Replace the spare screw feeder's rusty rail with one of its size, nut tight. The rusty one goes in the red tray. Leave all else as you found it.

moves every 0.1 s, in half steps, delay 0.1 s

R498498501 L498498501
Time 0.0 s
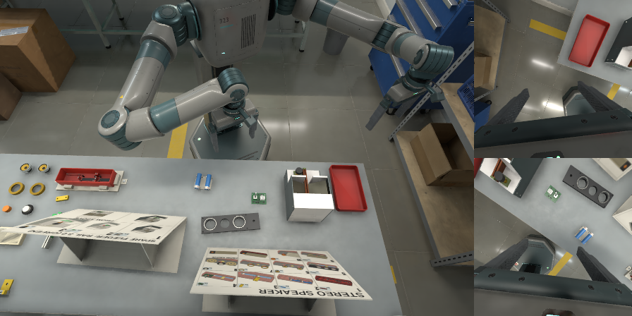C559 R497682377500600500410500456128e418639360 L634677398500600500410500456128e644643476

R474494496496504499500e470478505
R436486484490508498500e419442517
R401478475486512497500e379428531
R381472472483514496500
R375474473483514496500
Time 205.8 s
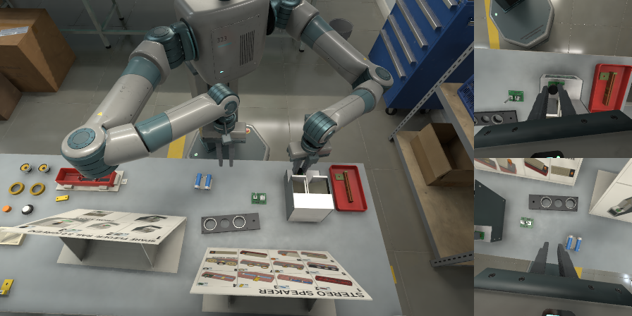C559 R490686357500599483400500502024e416619328 L557703360500600501599500517024e616650419

L500498502498512500500
L500498502498512500500
L500498502498512501500
L500498502500512500500
L500498502500512500500
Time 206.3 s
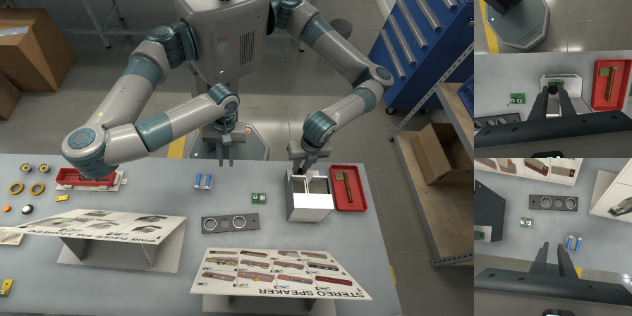C559 R490686357500599483400500502024e416619328 L557703360500600501600500509024e616649419

L500498502500500500500
hold
hold
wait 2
L500498502500500500515
hold
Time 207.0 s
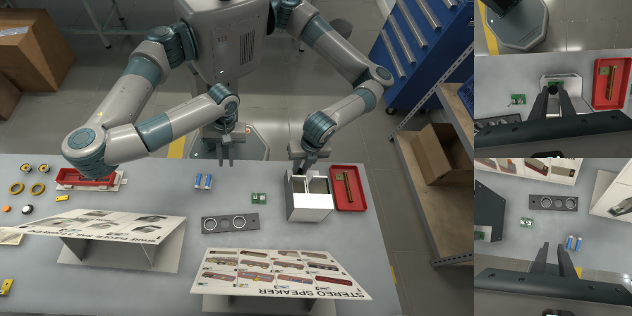C559 R490686357500599483400500502024e416619328 L557703360500600501600500508024e616649419

hold
hold
hold
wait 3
L501498502500494500500
L501498504500470500500
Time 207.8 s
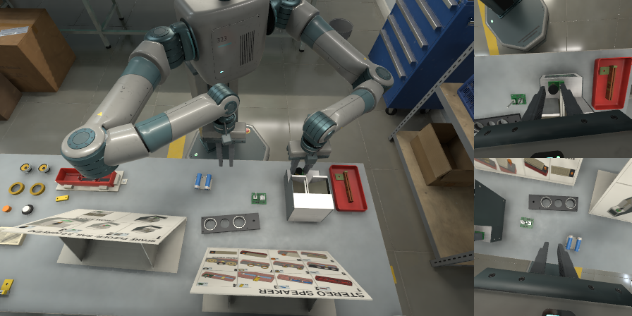C559 R490686357500599483400500502024e416619328 L557703360500600501600500508039e616649419

L501498504500450500500
L501498504500454500500
L501498502
hold
hold
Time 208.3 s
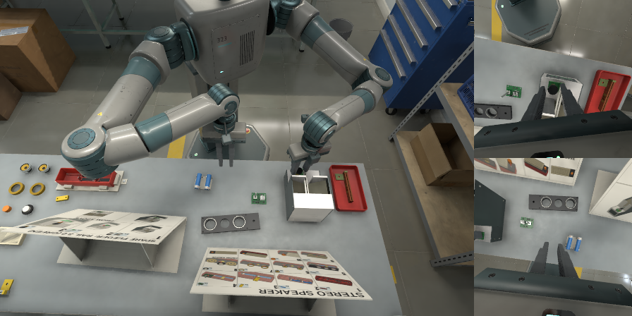C559 R490686357500599483400500502024e416619328 L557703360500600501595500531039e616650419

hold
L501498502500500500461
hold
hold
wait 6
L500498502
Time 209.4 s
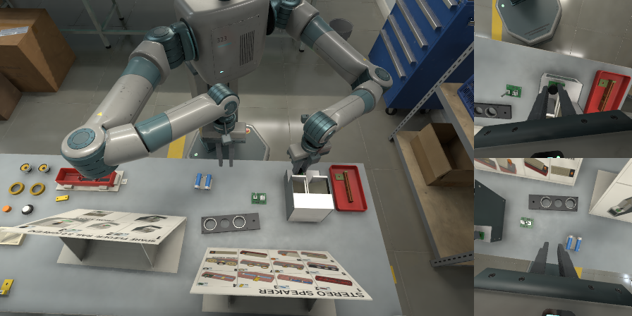C559 R490686357500599483400500502024e416619328 L557703360500600501595500532024e616651419

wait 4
L501498502500502500500
L501498502500510500500
L501498502498518500500
L501498502498526500500
L500498502498530500500
L499498504500526500500
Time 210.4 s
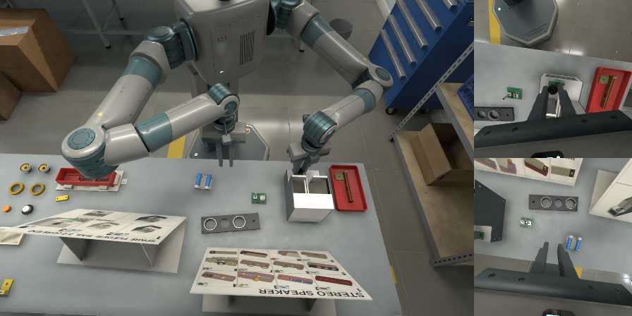C559 R490686357500599483400500502024e416619328 L557703360500600501597500523024e616650419

L499498504500520500500
L501498502500516500500
L501498502500514500500
L501498502500514500500
L501498502500518500500
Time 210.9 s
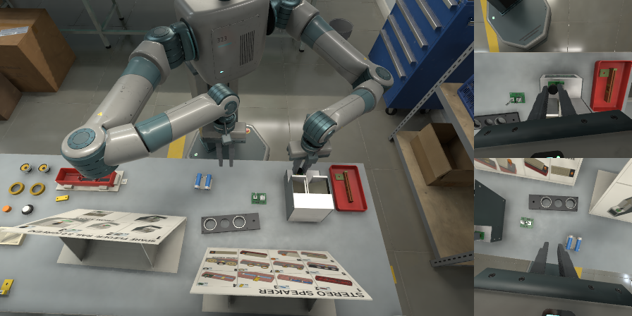C559 R490686357500599483400500502024e416619328 L557703360500600501599500511024e616650419

L500498502500520500500
L499498504500518500500
L499498504500516500500
L499498504500514500500
L501498502500498500500
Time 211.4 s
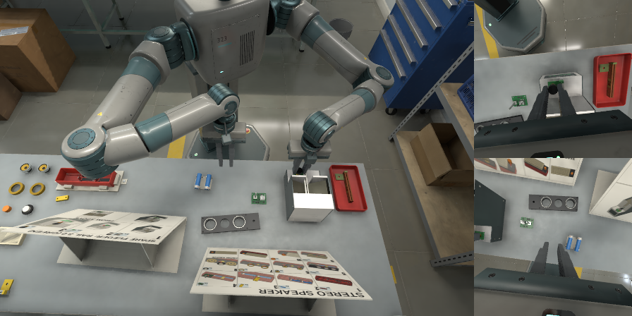C559 R490686357500599483400500502024e416619328 L557703360500600501600500502024e616649419

hold
hold
hold
hold
L500498502500496500515
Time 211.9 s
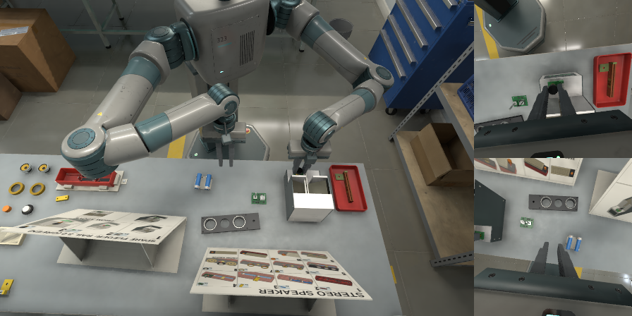C559 R490686357500599483400500502024e416619328 L557703360500600501600500502024e616649419

hold
hold
hold
hold
L501482504e506476500
L503464505e513450499
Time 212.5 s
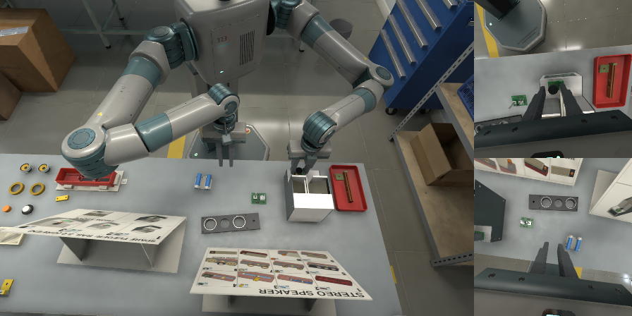C559 R490686357500599483400500502024e416619328 L557703360500600501600500504039e616649419

L503450503
L501446502
L500446502e503452495
L504446501e507438498
L524448504e516440508
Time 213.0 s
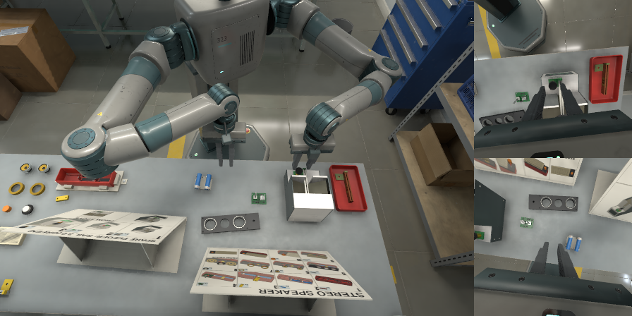C559 R490686357500599483400500502024e416619328 L558694360500600501600500504039e618640418

L544450507
L559452511
L565452512
L566452515
L568452515
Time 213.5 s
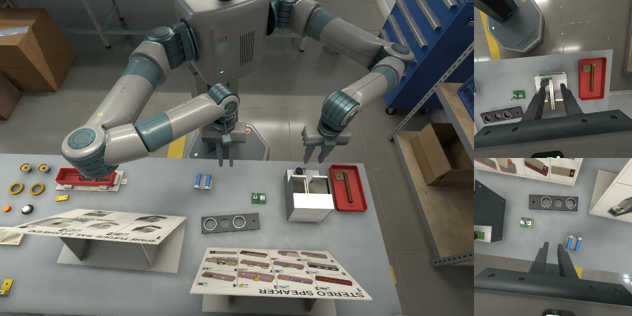C559 R491686357500599483400500502024e416619328 L567684361500600501600500504039e622630422

L570452516e531466539
L566456515e530448538
L549468510e520454528
Le512470517
hold
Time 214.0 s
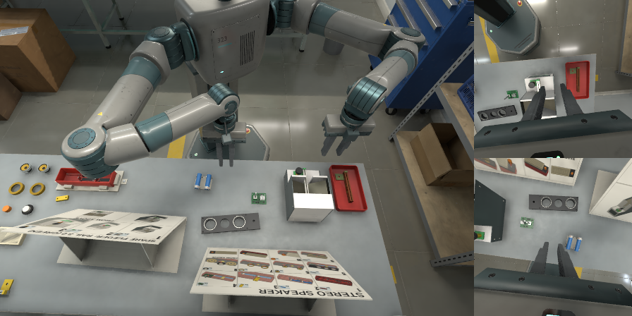C559 R491686357500599483400500502024e416619328 L580676363500600501600500504039e629622430

hold
L500498502
hold
hold
hold
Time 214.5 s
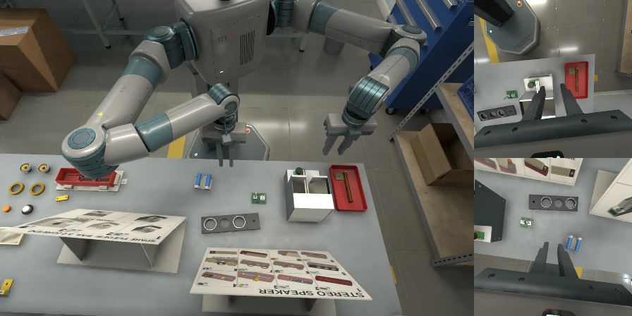C559 R491686357500599483400500502024e416619328 L580676363500600501600500504039e629621431

hold
hold
hold
hold
hold
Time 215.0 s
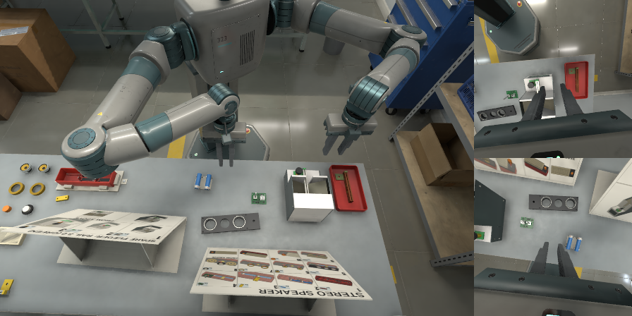C559 R491686357500599483400500502024e416619328 L580675363500600501600500504039e629621431

done
